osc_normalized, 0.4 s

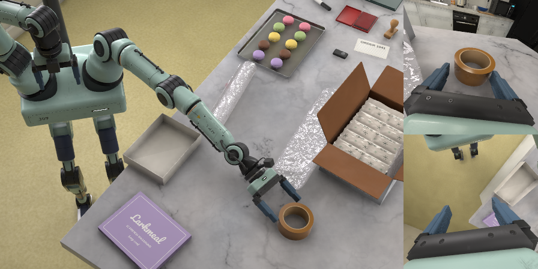R 296 12 1236, 0 0 -100, 0 100 0, 94. L 682 617 947, 81 50 -31, 53 -85 0, 94. Camera 1448 194 2392, -60 13 -79, 20 98 0

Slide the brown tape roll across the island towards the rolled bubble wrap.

[0.000, 0.000, 0.000, 0.000, 0.000, 0.000, -1.00, 0.012, -0.034, 0.010, -0.003, 0.000, -0.003, -0.83]
